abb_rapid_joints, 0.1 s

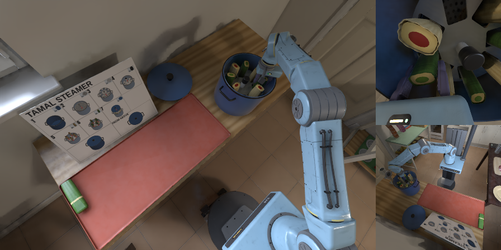R joints 30 61 -16 54 -10 89 -19, 592 -386 976, -9 10 -99, 78 63 -1, 46. Torso joints 580. Base. Camera 457 237 1655, 23 -30 -93, -65 -76 8
MoveAbsJ [29.9,60.7,-16.3,54.0,-10.4,89.0,-19.3], vmax, fine, tool0;
g_MoveTo 45.6;
Set_torso [579.9];
Set_base [0.0,0.0,0.0];

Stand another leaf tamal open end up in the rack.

MoveAbsJ [29.9,60.3,-16.4,53.2,-11.0,90.5,-19.8], vmax, fine, tool0;
g_MoveTo 57.8;
Set_base [-0.2,0.0,0.0];
